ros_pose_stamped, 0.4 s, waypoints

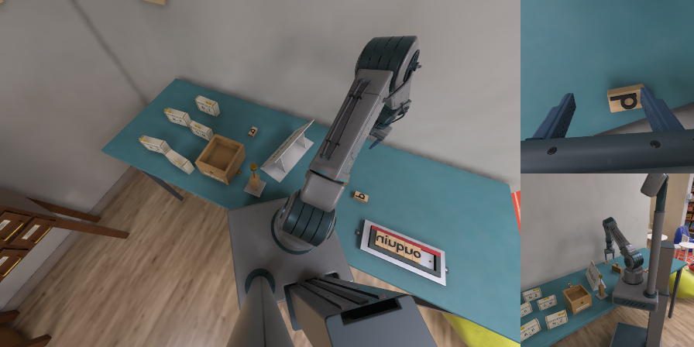R 388 -462 66, 0 0 -100, 81 59 0, 76. Base. Head -12 63. Camera -14 137 747, 44 -9 -89, -21 -98 0
pose: {position: {x: 0.3884, y: -0.4616, z: 0.0664}, orientation: {x: -0.453, y: -0.891, z: -0.001, w: 0.001}}
gripper: {position: 0.0758}
base: {forward: 0.0000, left: 0.0000, turn_left: 0.000}
head: {pan: -0.211, tilt: 1.101}

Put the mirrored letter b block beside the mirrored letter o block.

pose: {position: {x: 0.4273, y: -0.4651, z: 0.0604}, orientation: {x: -0.410, y: -0.912, z: -0.001, w: -0.001}}
base: {forward: -0.0001, left: 0.0000, turn_left: 0.000}
head: {pan: -0.209, tilt: 1.098}
